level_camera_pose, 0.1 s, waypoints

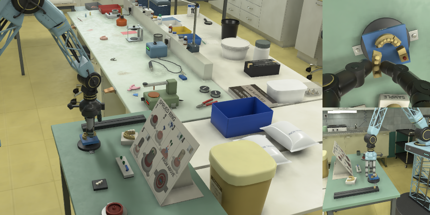R -297 1030 1668, -2 100 3, -5 -3 100, 10, tips 0 -18 176, 30 106 171, 0 16 178, -30 106 171. Camera 1974, 1 47 88, 100 -3 0
R426758667498600503495497600010t500500500i500500500m500500500r500500500

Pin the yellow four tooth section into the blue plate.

R425758667496600504495496600000t500505498m500493497
